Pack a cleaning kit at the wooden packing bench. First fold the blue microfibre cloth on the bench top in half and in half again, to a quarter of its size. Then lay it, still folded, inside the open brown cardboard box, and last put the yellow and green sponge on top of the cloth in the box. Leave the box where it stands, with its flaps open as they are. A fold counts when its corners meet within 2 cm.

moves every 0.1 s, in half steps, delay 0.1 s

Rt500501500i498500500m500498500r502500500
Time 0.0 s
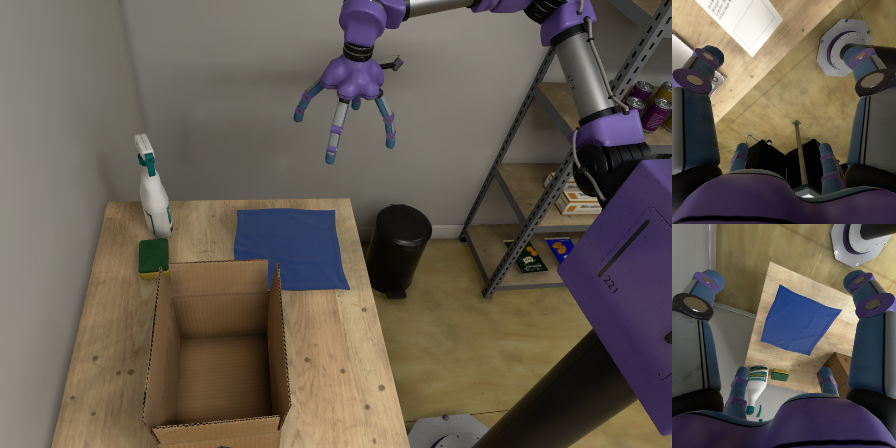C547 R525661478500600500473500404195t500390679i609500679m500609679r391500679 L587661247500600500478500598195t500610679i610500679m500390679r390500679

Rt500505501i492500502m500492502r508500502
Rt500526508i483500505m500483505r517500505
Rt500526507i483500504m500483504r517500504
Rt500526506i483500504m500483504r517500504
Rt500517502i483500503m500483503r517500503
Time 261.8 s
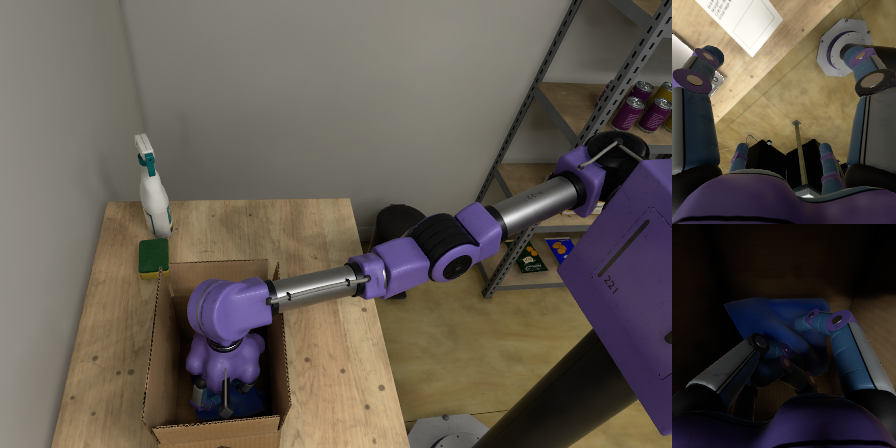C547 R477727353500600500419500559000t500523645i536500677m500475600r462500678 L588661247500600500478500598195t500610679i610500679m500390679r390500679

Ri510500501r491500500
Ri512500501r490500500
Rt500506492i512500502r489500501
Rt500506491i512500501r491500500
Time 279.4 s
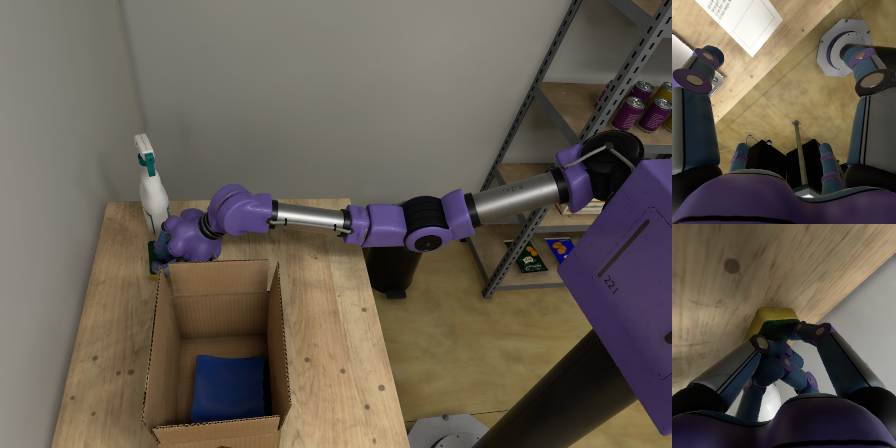C547 R431725423436577504423436504000t500523643i514502678m500476601r486502679 L587661247500600500478500598195t500610679i610500679m500390679r390500679

R547504503499494484500
R547502503501496483500
R545502502501498483500t500505494
R545502502498500483500t500505494
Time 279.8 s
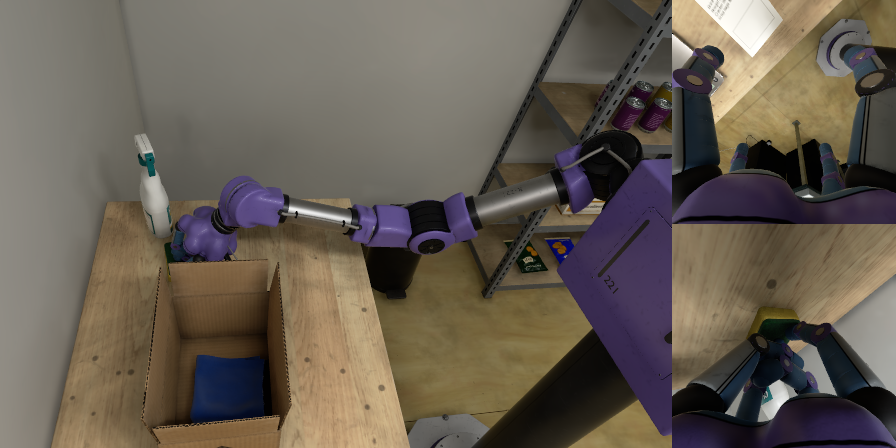C547 R440725424444583502417444502000t500523642i514502678m500475600r486503679 L587661247500600500478500598195t500610679i610500679m500390679r390500679

R547502503498500483500t500505495
R548502502501500483500
R547504500501500483500t500505491
R545502502499500484500t500505491
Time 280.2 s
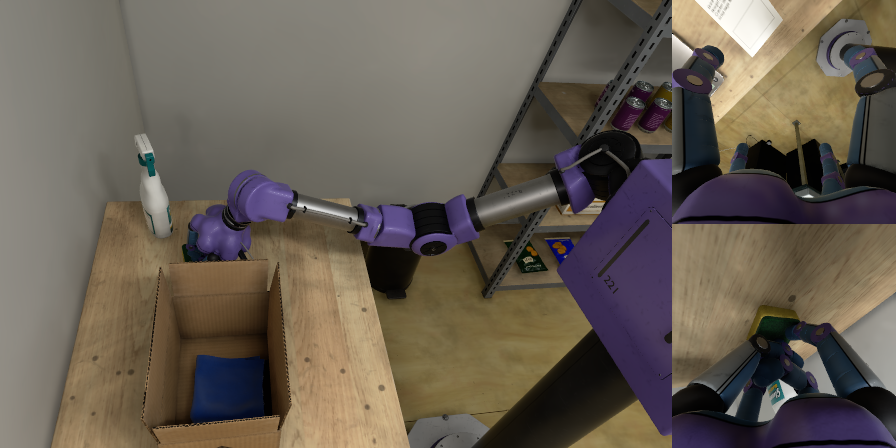C547 R450725424453588501412453502000t500523644i514502678m500476601r486503679 L588661247500600500478500598195t500610679i610500679m500390679r390500679

R535502503499500487500
R520504504t500505493
hold
R501504501t500505494
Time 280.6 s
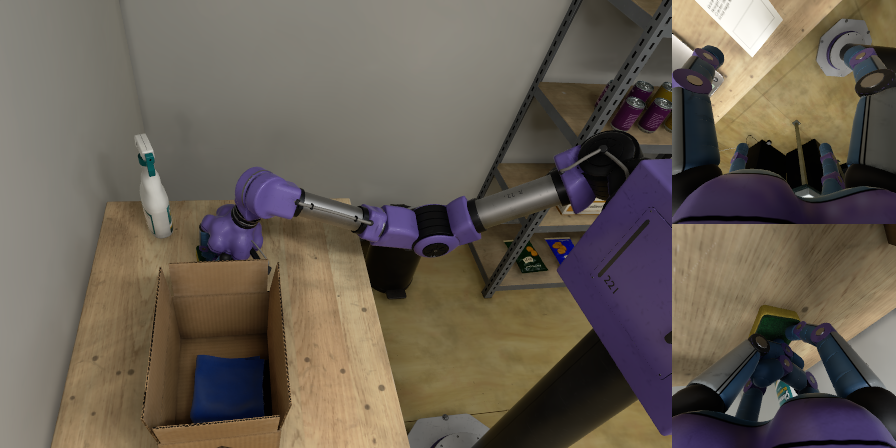C547 R456725424458591501409458502000t500523642i514502678m500475601r486503679 L587661247500600500478500598195t500610679i610500679m500390679r390500679

Rt500505494
R501492499502498496500t500505495
R500472500502496490500
R498456504502490485500t500505491
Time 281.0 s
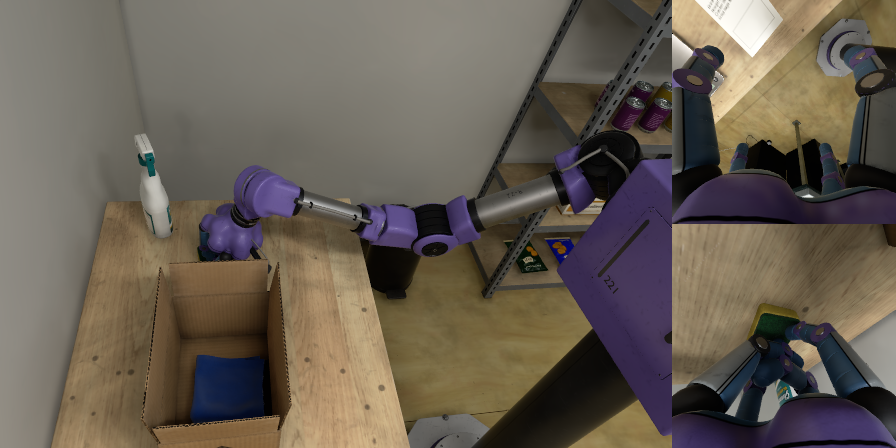C547 R457723424461592501408461501000t500523644i514500678m500476601r486501679 L587661247500600500478500598195t500610679i610500679m500390679r390500679

R497446511504482480500t500505491
R498452515504474477500
R498462515504472477500t500505493
R498478515504472480500
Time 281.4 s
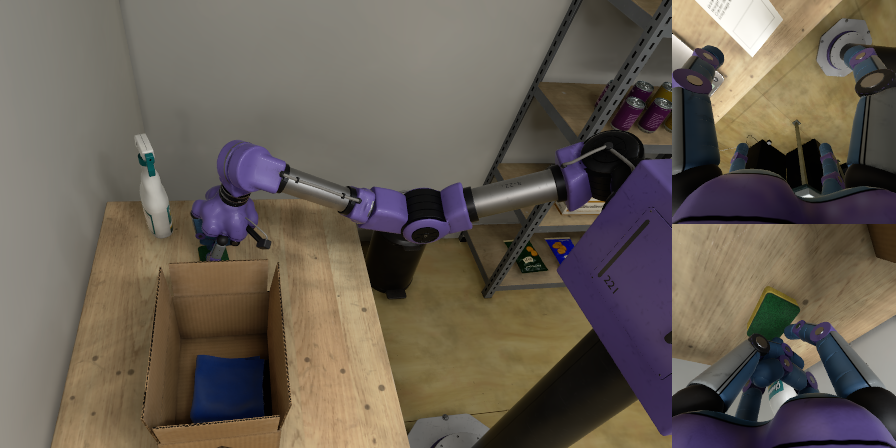C547 R457714426476597498404476484000t500523642i514500678m500475601r486500679 L588661247500600500478500598195t500610679i610500679m500390679r390500679

R498492515504472480500t500505494
R500502511502478485500t500505494
R500502506500490492500t500505495
hold
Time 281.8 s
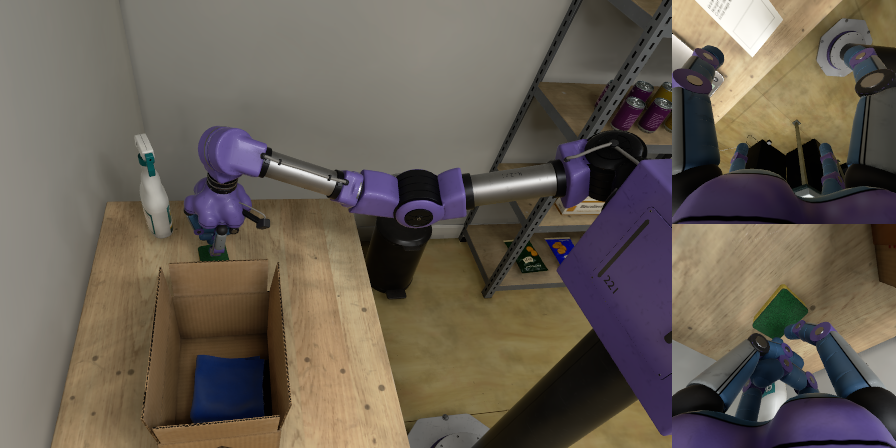C547 R457713428487599496406486469000t500523644i514500678m500476601r486500679 L587661247500600500478500598195t500610679i610500679m500390679r390500679

Rt500505491
Rt500505491
Ri507500500r493500500
hold
Ri507500501r493500501
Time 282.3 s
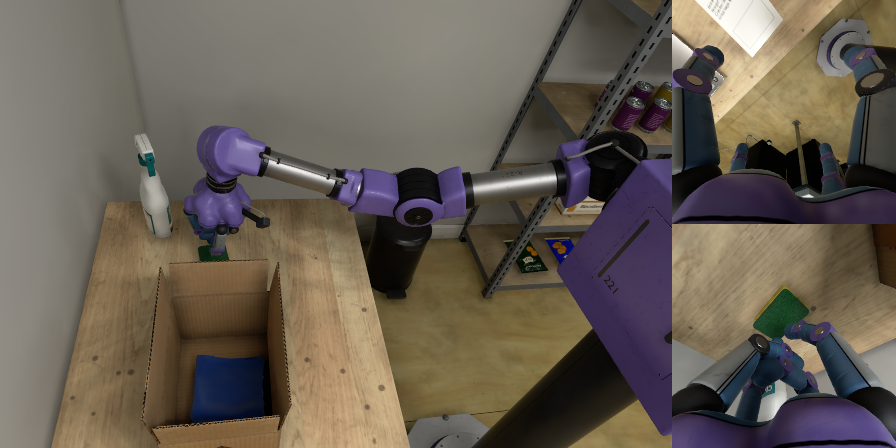C547 R457713429487599496406486470000t500523642i517500678m500475601r483500679 L587661247500600500478500598195t500610679i610500679m500390679r390500679

Rt500505494i507500500r493500500
Rt500505495i507500500r493500500
Rt500505495i507500500r493500500
Rt500505495i507500499r493500499
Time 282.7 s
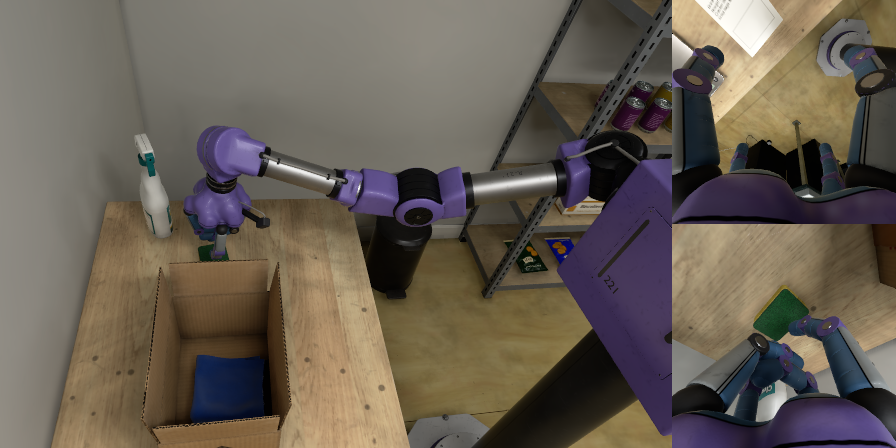C547 R457713429487599496406486470000t500523644i525500678m500475600r475500679 L587661247500600500478500598195t500610679i610500679m500390679r390500679

Rt500505495i507500499r493500499
Ri507500499r493500499
Ri509500501r491500501
Rt500505492i511500502r490500501
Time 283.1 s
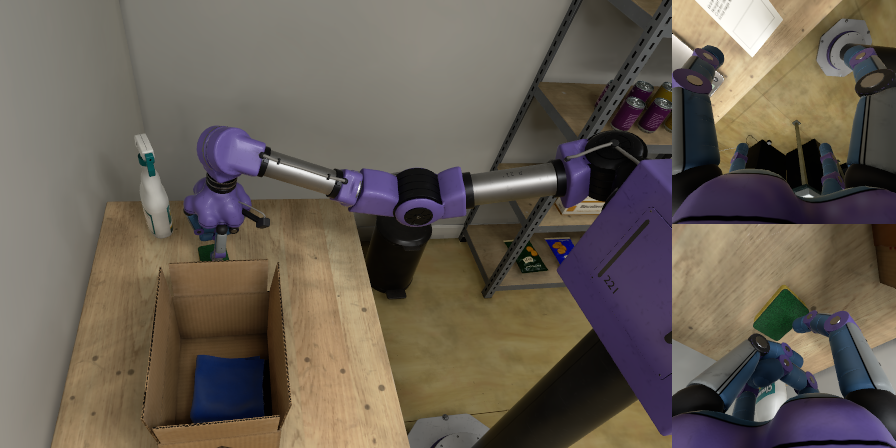C547 R457713429487599496406486470000t500523646i533500677m500476601r467500678 L587661247500600500478500598195t500610679i610500679m500390679r390500679

Rt500505491i511500502r489500501
Ri511500501r489500501
R500504500t500505493i511500501r489500501
R500510500501498499500i511500501r488500501
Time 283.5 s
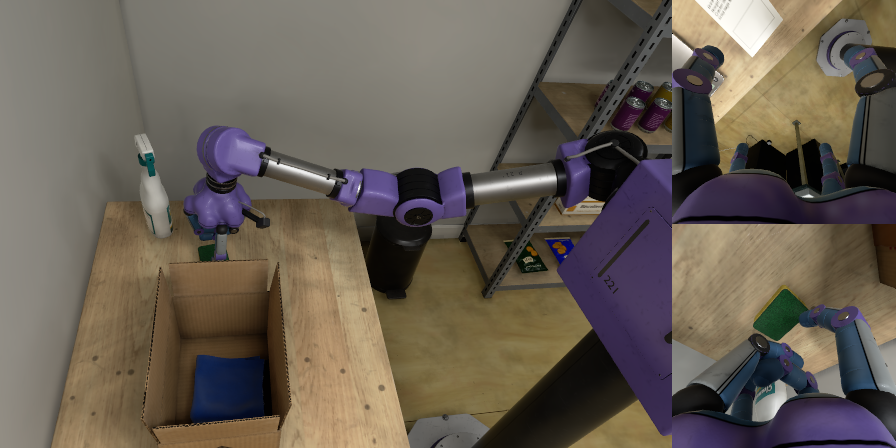C547 R457713429487599496406486470000t500523644i547500679m500475600r453500679 L587661247500600500478500598195t500610679i610500679m500390679r390500679

R500516500500496497500t500505494i511500500r488500500
R500518500t500505495i511500500r488500500
R501518501500498497500i511500500r488500500
R501518501i512500500r488500500
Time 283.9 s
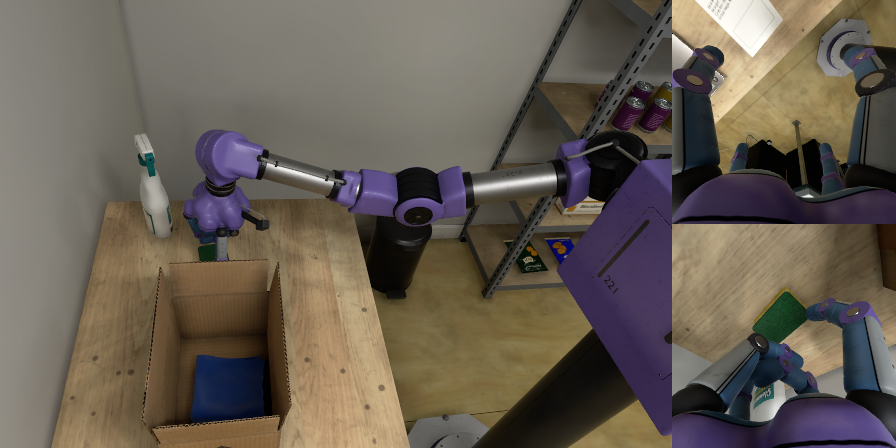C547 R457716429488599496406488468000t500523646i558500680m500475601r441500679 L587661247500600500478500598195t500610679i610500679m500390679r390500679

R500516500501498499500t500506492i512500500r488500500
R501518501501498499500i509500499r492500499
R500514500500498497500
R499506501t500505493
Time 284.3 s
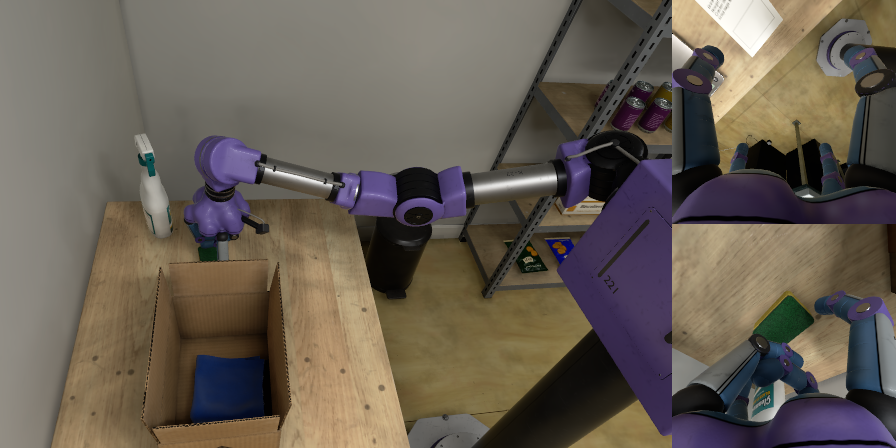C547 R457720429490599497406490466000t500523646i571500679m500475601r429500679 L587661247500600500478500598195t500610679i610500679m500390679r390500679

Rt500505494
hold
hold
R500512500
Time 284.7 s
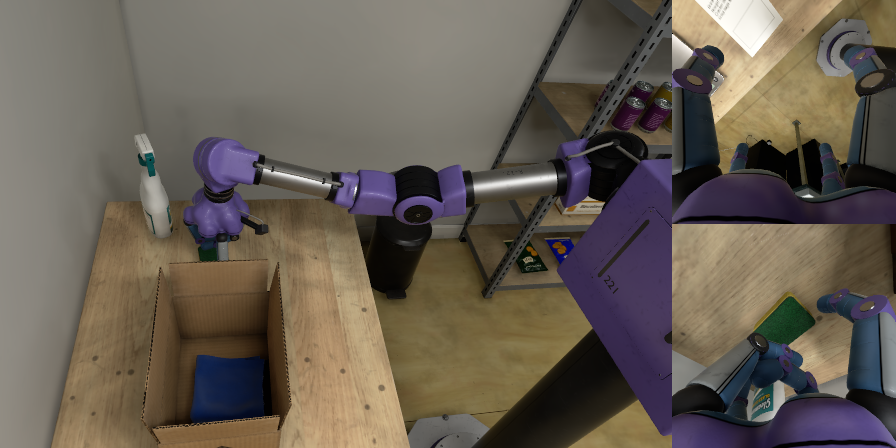C547 R457720429491599496406490466000t500522648i572500679m500475599r428500679 L587661247500600500478500598195t500610679i610500679m500390679r390500679

R500524500
R500532500501498499500
R499530499
R499528499
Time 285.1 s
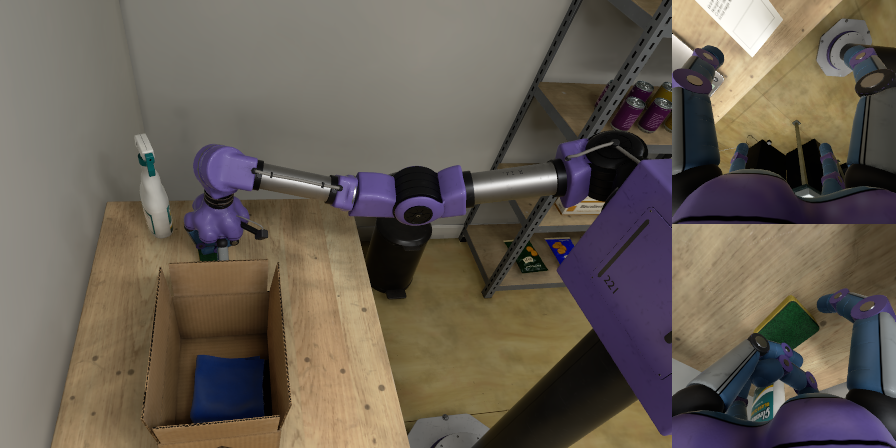C547 R457726429491600497407491465000t500522647i572500679m500475600r428500679 L587661247500600500478500598195t500610679i610500679m500390679r390500679

R500528500500500497500
R500520500
hold
hold
